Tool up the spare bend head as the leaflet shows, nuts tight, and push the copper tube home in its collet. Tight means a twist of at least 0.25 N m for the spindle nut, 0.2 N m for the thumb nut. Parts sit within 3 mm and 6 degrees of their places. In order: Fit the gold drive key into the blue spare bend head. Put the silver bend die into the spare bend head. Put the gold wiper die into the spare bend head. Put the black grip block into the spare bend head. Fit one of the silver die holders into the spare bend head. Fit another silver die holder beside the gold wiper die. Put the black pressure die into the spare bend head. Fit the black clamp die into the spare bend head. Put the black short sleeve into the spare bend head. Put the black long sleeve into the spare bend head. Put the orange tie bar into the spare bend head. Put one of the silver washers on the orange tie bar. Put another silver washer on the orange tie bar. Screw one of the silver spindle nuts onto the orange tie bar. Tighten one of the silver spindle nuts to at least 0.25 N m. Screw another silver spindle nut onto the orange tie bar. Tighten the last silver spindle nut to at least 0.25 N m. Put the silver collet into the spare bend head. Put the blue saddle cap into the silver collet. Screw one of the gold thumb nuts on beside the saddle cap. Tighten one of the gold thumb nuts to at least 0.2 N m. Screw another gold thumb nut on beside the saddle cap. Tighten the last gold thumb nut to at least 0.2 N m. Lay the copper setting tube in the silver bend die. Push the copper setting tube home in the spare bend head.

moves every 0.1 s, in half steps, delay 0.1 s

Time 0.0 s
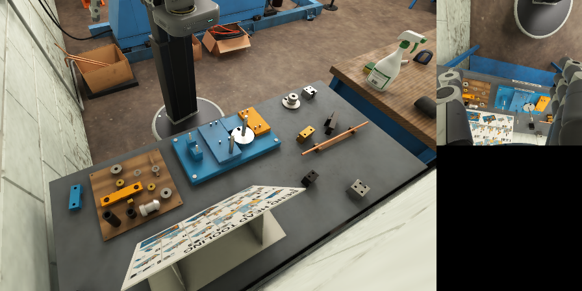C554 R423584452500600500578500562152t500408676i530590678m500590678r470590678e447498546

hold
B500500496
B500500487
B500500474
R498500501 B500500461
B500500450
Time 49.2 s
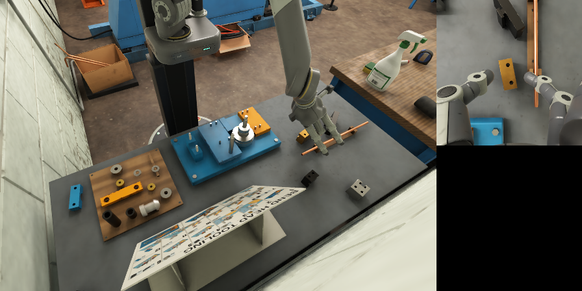C554 R594662393545587522544501410044t500464675i530623658m500532677r470624658e528538445

R501540502m500501500r500500499
R498534501r500502498
R500528500i500502498
R500522500
R500516500
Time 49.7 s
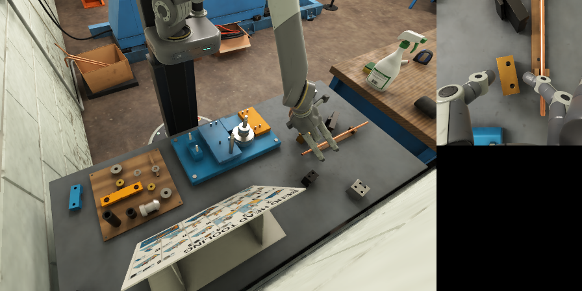C554 R594670393544587522544501410047t500464676i530623659m500534678r470625656e530543442

R498508501
R498504501
hold
hold
Rt500504500i500502498m500496500
Rt500512500m500489500
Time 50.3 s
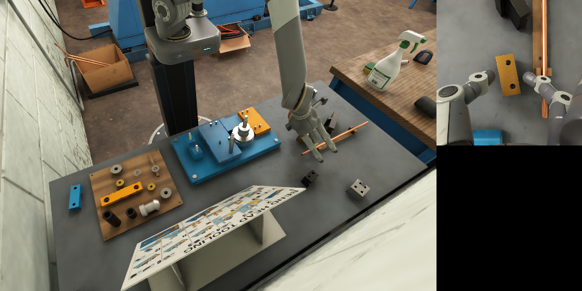C554 R594671393545587522544500410047t500464676i530623659m500534678r470625656e530543441

Rm500489500
Rt500512500m500488500
Rt500502499i500502498m500497499r500499501
Rt500509496i500499500m500486494r500494505
R501500497t500518492i500496503m500473487r500493506
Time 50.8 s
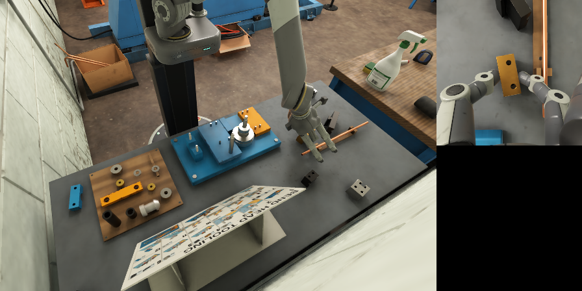C554 R594671393545587522544500410028t500473676i530621660m500524678r470625657e530543441

R501496497t500523490i500494505m500467484r500492506
R497480499i500495504r500492506
R493462499t500525490i500496503m500465483r500492506
R473448496i500496503m500464483r500492505e481464515
R450440490499502498500r500492505e472456510
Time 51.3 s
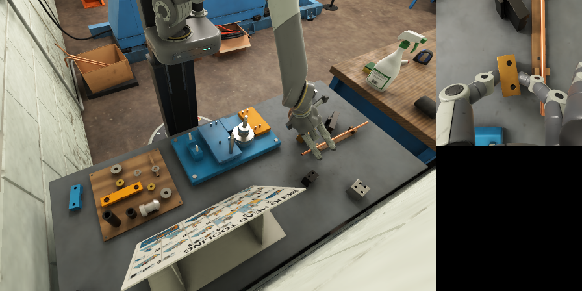C554 R591665393545587522543500410024t500475675i530611668m500522677r470611667e528539443

R427438486i500497502r500492505
R413438485r500492505
R407440483502502499500r500492505
R407442483r500492504
R406442484502502499500
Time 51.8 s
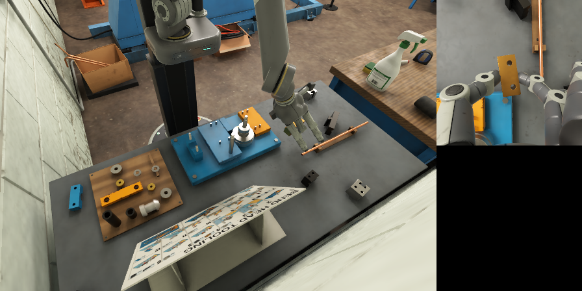C554 R571651389546586520541499409024t500475675i530608670m500522677r470600674e514524444

R403442483e447460507
R403440483503502501500i500499500r500498501
R405440482503504501500
R404440481i500498501
R403440483502502499500i500495503
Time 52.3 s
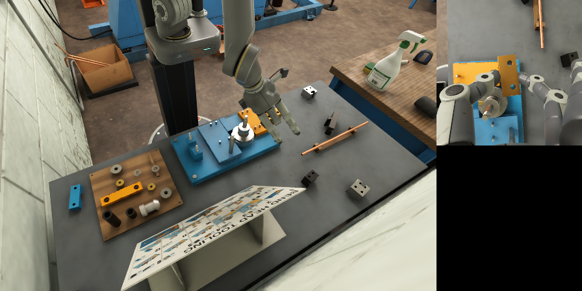C554 R545636385547586519538499408024t500475675i530606671m500522677r470595676e498513447

R404440485502504499500i500494503
R404442485
R400452483502502499500i500497502
R402470482502504499500i500496502e471492493
R422522485502504499500e496510471
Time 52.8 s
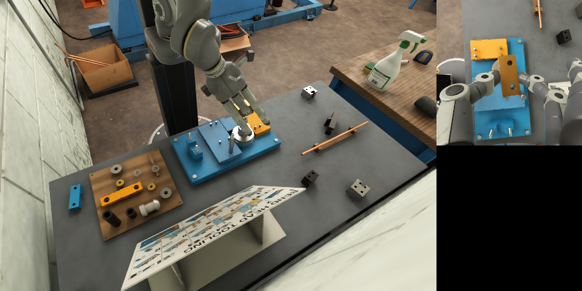C554 R518622380549585518535499406024t500475675i530601674m500522677r470595676e485507449

R451572489502504499500i500499500
R477594494i500499500
R492592497
R496578502500502500500i500497501
R498562501
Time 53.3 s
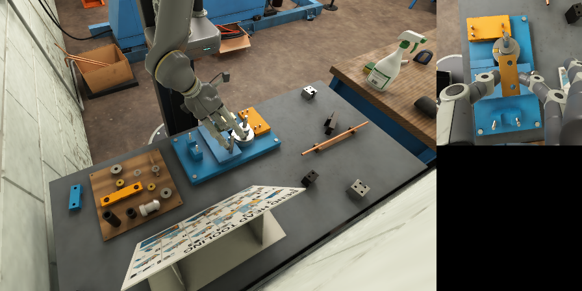C554 R509642379551584518533500406023t500475675i530596676m500522677r470595676e490516434

R497544499
R498530501
R499512503
R499500503
hold
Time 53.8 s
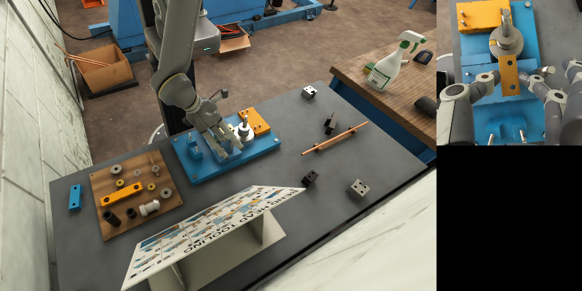C554 R509652379551584517532500405023t500475675i530595676m500522677r470595676e491520430

hold
hold
R498498501500502500500e508502503
R499502503e510504502
R501502502e503502501
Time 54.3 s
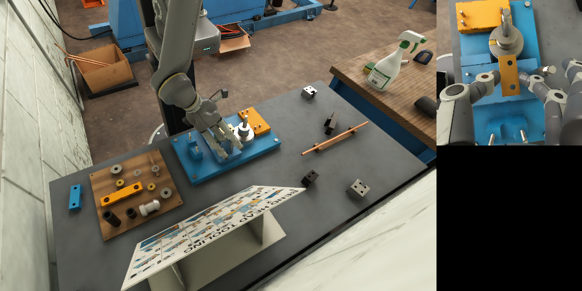C554 R509653379551585517532500405023t500475675i530595676m500522677r470595676e493521430

R501502502498500501500
R499504503
R499504503
R500504500
R499506498
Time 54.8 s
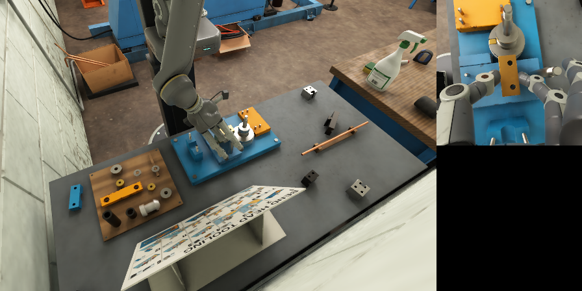C554 R509655379550585516532499405023t500475675i530595676m500522677r470595676e493521429

R497506499
R498506501
R498504501
R498504501
R498506501
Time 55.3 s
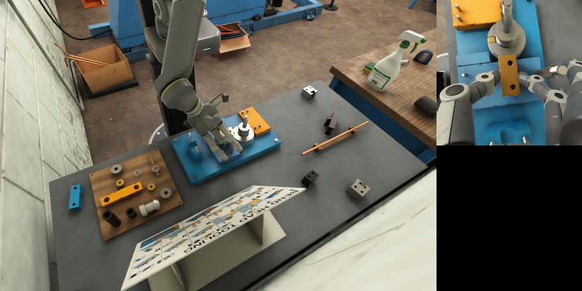C554 R509658379550585516532499405023t500475675i530595676m500522677r470595676e494523428

R497506499
hold
R498498501
hold
hold
hold
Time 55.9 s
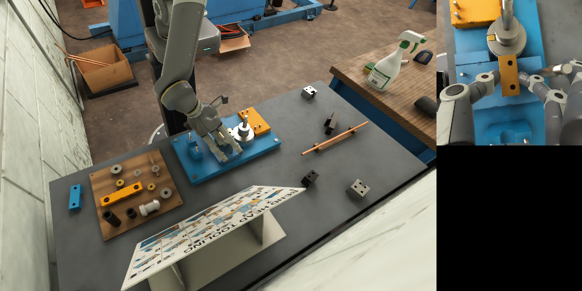C554 R509659379550585516532499405025t500474675i530595676m500523677r470595676e494523427

hold
R500500500t500512496m500480493
Rt500499500m500499500
R500498500t500499500m500501500
R500496500t500498500m500502500
R500484500504506503500t500497500m500503500
R500466500507512505500t500497500m500503500
R501442502509520509500t500497500
R501424502513528511500i500512494m500503500r500512494
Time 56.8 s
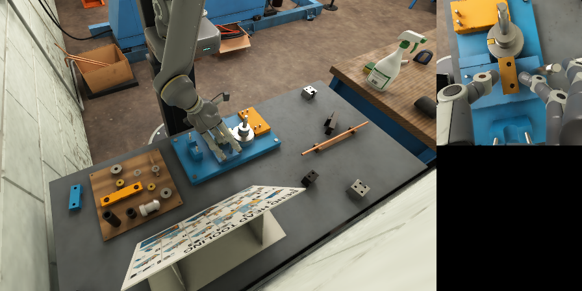C554 R509651379549586515522505403033t500470675i530595676m500527678r470595676e493519433

R503410501519538515500t500498500i500517491r500519490
R506402499523546517500i500517490m500502500r500519489e502462572
R517414493524550519500i500516489r500513491e511472564
R530434489524554519500t500499500i500514490e523488547
R544458481522556520500i500510492m500501500r500505496
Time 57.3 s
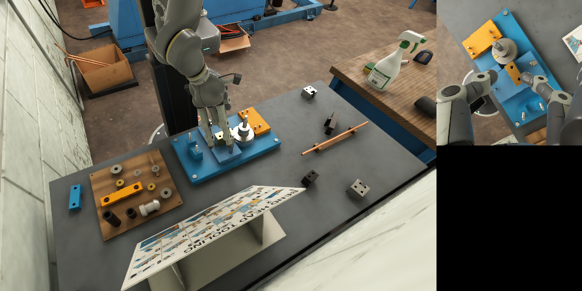C554 R512628378540591512475524406038t500468676i530619662m500529678r470617663e495510450

R555480476522556520500r500505496
R566500472519558519500i500503498r500505495
R574514468517558518500r500505495
R578520468516558517500r500505496
R579524465514560518500r500505496e586566500
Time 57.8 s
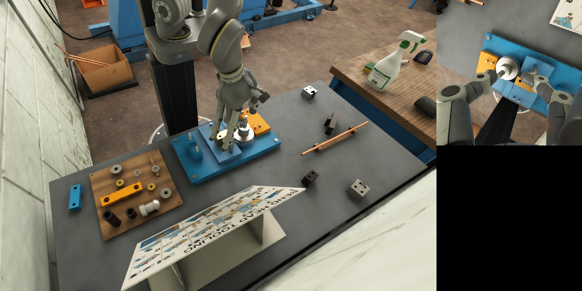C554 R531628369529595510425529441039t500468676i530624658m500530678r470621661e514520452

R581528464511560517500i500501499r500505496e586574500
R581528464510560515500r500501499e576576498
R579528465507560514500
R581528464506560515500i500502498
R582526463506562515500
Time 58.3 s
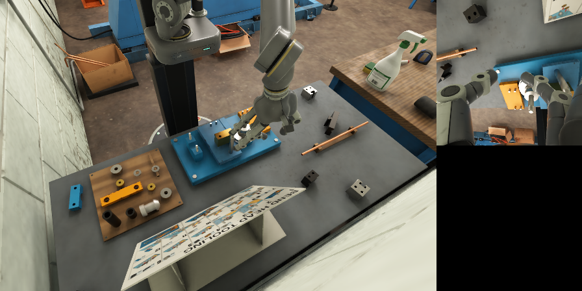C554 R555636358516599506401516502039t500468676i530623658m500530678r470624657e535543450

R586528461505562513500
R588530460502562512500
R588530460501560511500
R581528464500552509500
R570526465497544508500
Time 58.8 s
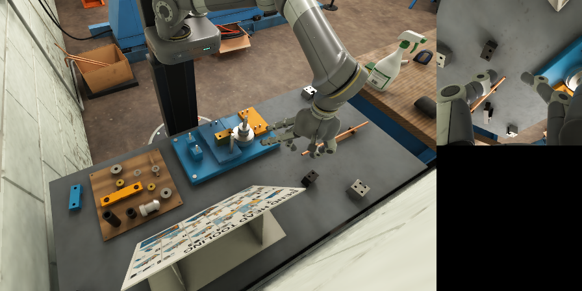C554 R577644348506600503414504551039t500468676i530623659m500530678r470624657e542568440

R560528468497540506500
R546540476497540504500
R532550483496536502500
R513546491496524502500
R503532496498514501500
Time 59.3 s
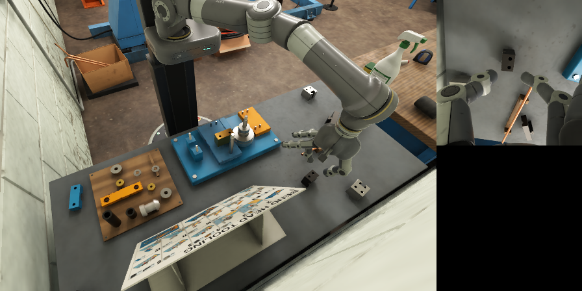C554 R588657343500600501437499578039t500468676i530623659m500530678r470624657e539584429

R498514496
hold
R499498498499500498500
R500498500
hold
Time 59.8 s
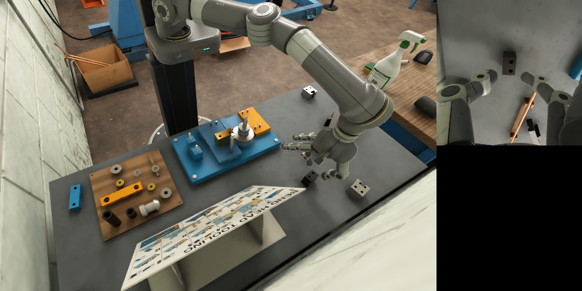C554 R587658343500600500438500579039t500468676i530623659m500530678r470624657e539585429

R500504500t500496500m500503500
R500518500
R501532502t500497500
R501538502e505526509
R500538500e504524507
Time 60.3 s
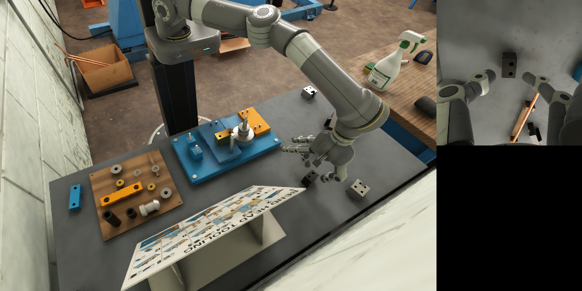C554 R588665343500600500438500579045t500464676i530623659m500533678r470624657e539588429

R500534500e505518504
R500528500e504510503
R500522500e502512504
R500512500e502508504
R500504500
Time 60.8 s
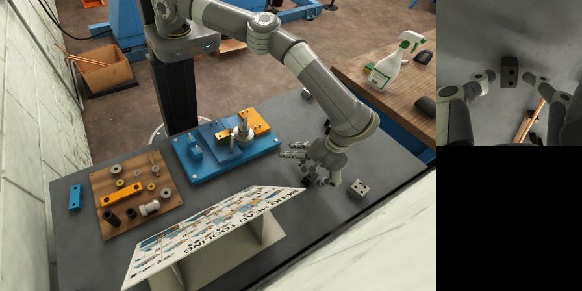C554 R588671343500600500438500579045t500464676i530623659m500533678r470624657e540592429

hold
hold
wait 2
R498500501t500506500i500502498m500494500
Rt500511500m500489500
Rt500511500m500489500
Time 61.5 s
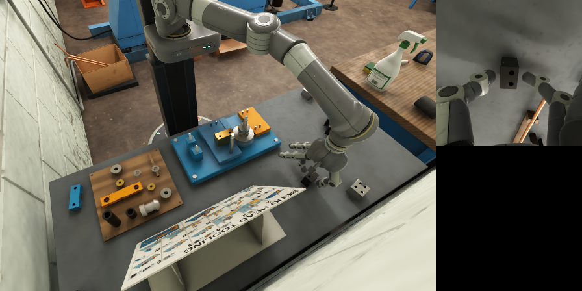C554 R587671343500600500438500579036t500469676i530622659m500528678r470624657e540592429

Rt500511500m500489500
Rt500505499i500502498m500492498r500499501
Rt500514495i500499501m500479491r500495504
Rt500523489i500495504m500466482r500493506
R500498500498498501500t500524489i500492506m500464481r500493506
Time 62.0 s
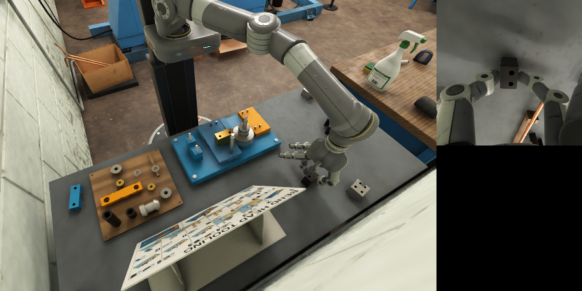C554 R588671343500600500438500579024t500474676i530621661m500522678r470621660e540592429

R498484501498490501500t500527489i500491507m500462481r500492506
R497470504500480500500t500526489i500492506r500492506
R489462513500468500500i500492505r500492506
R478460523500456500500i500496502r500492505
R470466538500448500500i500497502r500494504
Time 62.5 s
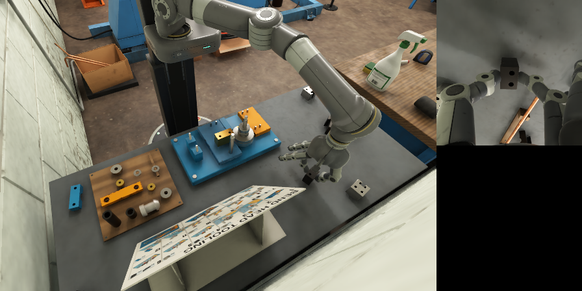C554 R585664346501600500421501561023t500475675i530607671m500522677r470609670e543585436

R463474546500440500500i500494503r500497501
R461480550501436502500r500497502e522452563
R461480546499436503500
R464480544499436503500i500496502r500495502
R466482543501434502500i500495502r500499501
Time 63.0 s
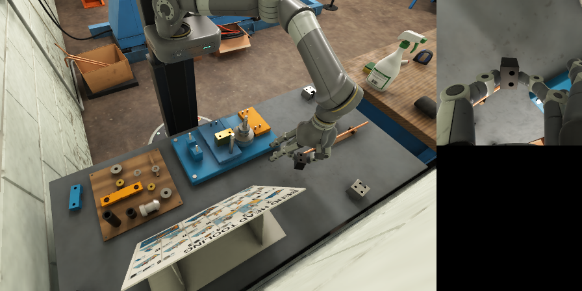C554 R576660358501600499401501511023t500475675i530601674m500522677r470604673e549570453

R467482540501436502500r500499500
R466484538501436502500i500496502r500498501
R468482537501436502500i500498501r500501499e491450530
R468482537501436502500r500499500e489452526
R469482539501436502500e483446523
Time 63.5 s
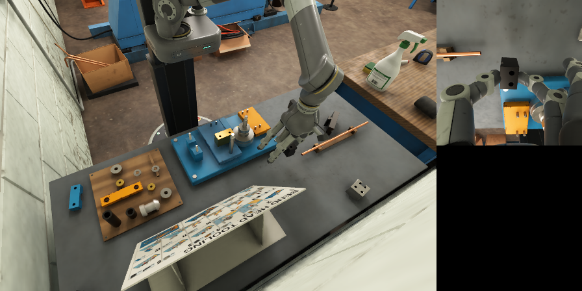C554 R567656369501600500413501450023t500475675i530595676m500522677r470602674e546555462

R469482539501436502500r500497501e478442523
R467484540499436503500r500496502e475442520
R467484540501436502500e469440519
R468484542501438502500r500496502
R466482543501438502500
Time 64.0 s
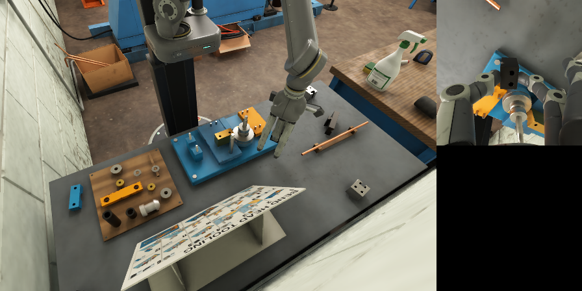C554 R557652382500600500465500406023t500475675i530595676m500522677r470597676e539538468

R464482544501436502500
R463480545501436502500
R461482546501440502500
R462484543501444502500e456452514
R470494534501454502500e468468508
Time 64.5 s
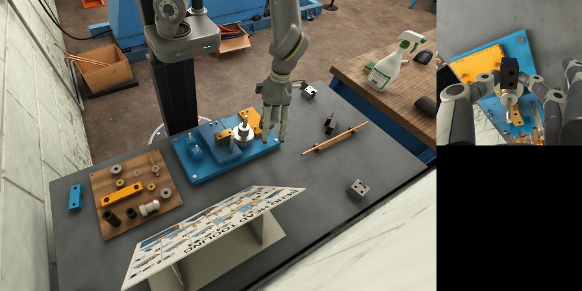C554 R548648393500600499519499402023t500475675i530595676m500522677r470595676e526522473

R481506524501462502500e479482500
R490518512501472502500e494496492
R496520505502482499500e502504487
R501512502502492499500e503504492
R500502500
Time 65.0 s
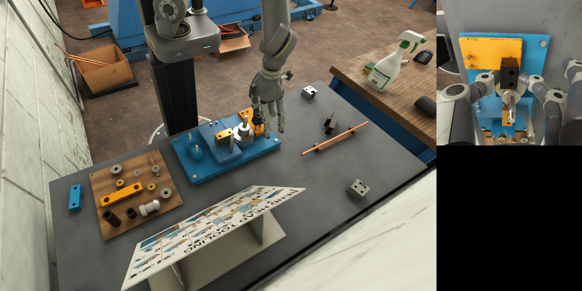C554 R544652398500600500547500412023t500475675i530595676m500522677r470595676e523520471

hold
hold
R500498500
R500502500497500499500
R500504500
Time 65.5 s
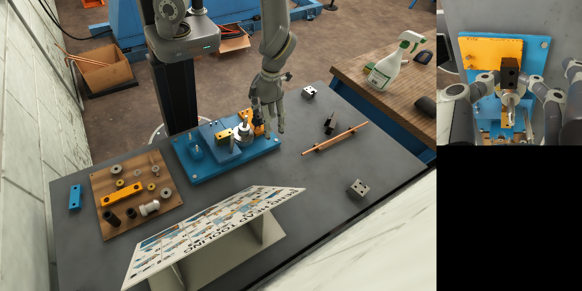C554 R544652398500600499547499412023t500475675i530595676m500522677r470595676e523520471

R499504503499500498500
R498504501499500498500
R498504501
R500506500
R500506500
